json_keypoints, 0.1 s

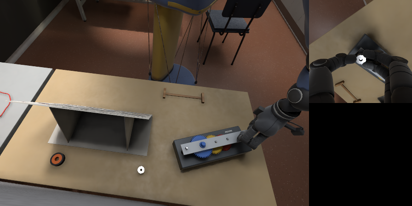R 647 -659 923, 0 0 -100, -7 -100 0, 14, tips 0 -21 158, 15 15 160, -15 16 160. Base. Camera 465 -1059 1472, -29 45 -85, 80 59 4
{"arm": {"points": [647.5, -659.3, 1042.5, 648.1, -642.2, 922.5, 645.9, -675.8, 922.5], "thumb": [0.0, -21.0, 158.2], "index": [15.2, 14.6, 160.0], "middle": [-15.2, 15.5, 160.3]}, "base": [0.0, 0.0, 0.000]}

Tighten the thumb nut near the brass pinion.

{"arm": {"points": [647.9, -658.9, 1043.0, 648.1, -648.6, 923.0, 646.8, -668.6, 922.9], "thumb": [0.0, -17.6, 156.1], "index": [15.2, 11.1, 158.6], "middle": [-15.2, 10.9, 158.6]}, "base": [0.0, 0.1, 0.000]}
